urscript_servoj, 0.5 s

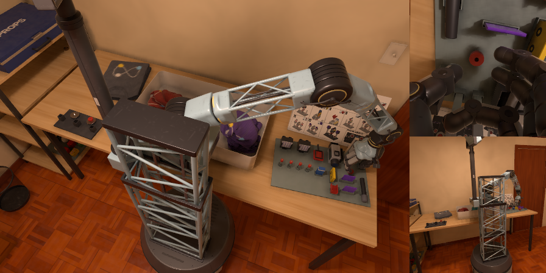R joints 73 61 11 74 -13 47 -163, 385 -750 82, 0 0 -100, -25 97 0, 40, tips 0 -33 176, 30 30 178, 0 30 178, -30 -25 119. Torso joints 580. Base. Camera -507 -310 1181, 57 22 -79, 36 -93 0
servoj([1.2756, 1.0651, 0.1966, 1.2831, -0.2328, 0.8156, -2.8405])
rq_move(188)
set_thumb([0.000, -0.033, 0.176])
set_index([0.030, 0.030, 0.178])
set_middle([0.000, 0.030, 0.178])
set_ring([-0.030, -0.025, 0.119])
set_torso([0.580])
set_base([0.000, 0.000, 0.0000])

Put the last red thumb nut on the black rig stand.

servoj([1.2734, 1.0832, 0.1941, 1.2773, -0.2365, 0.8025, -2.8371])
set_thumb([0.000, -0.033, 0.175])
set_index([0.030, 0.030, 0.177])
set_middle([0.000, 0.031, 0.178])
set_base([0.000, 0.000, 0.0002])
